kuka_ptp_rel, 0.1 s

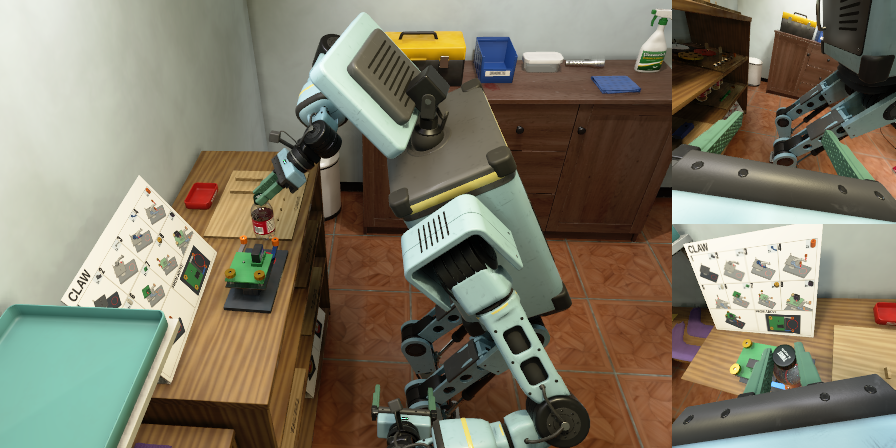R joints 147 32 -108 130 53 -68 -86, 504 -53 1077, 76 24 -60, 30 -95 0, 30. L joints -16 32 20 109 -70 96 -107, 166 287 753, -8 -96 -27, -100 8 1, 110. Torso joints 405. Base. Camera 260 990 1839, 5 -77 -63, -100 -2 -4

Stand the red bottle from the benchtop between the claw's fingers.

R: PTP_REL {A1 -0.87, A2 -0.65, A3 -0.47, A4 -0.62, A5 -1.60, A6 -0.05, A7 0.43}
R: GRIP(18.2)
